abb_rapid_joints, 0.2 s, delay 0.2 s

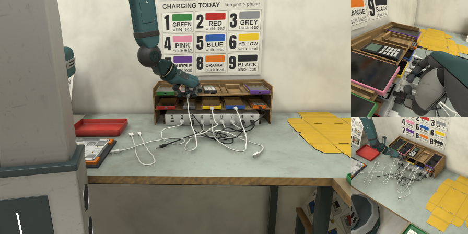R joints 68 47 127 -42 48, 283 -463 941, 53 -14 -83, -25 -97 0, 2, tips 18 34 106, 19 57 108, 6 45 62. Torso joints 766. Base. Camera -742 -263 1178, 95 -14 -29, -15 -99 -3
MoveAbsJ [68.2,46.7,127.5,-42.4,47.6], vmax, fine, tool0;
g_MoveTo 1.6;
Set_thumb [17.5,34.4,106.2];
Set_index [19.4,56.8,108.4];
Set_middle [6.2,45.2,61.5];
Set_torso [766.1];
Set_base [0.0,0.0,0.0];

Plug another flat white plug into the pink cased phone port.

MoveAbsJ [68.1,46.7,127.5,-42.4,47.8], vmax, fine, tool0;
g_MoveTo 0.0;
Set_thumb [19.2,43.7,101.4];
Set_index [20.9,46.6,101.9];
Set_middle [6.2,45.2,62.6];
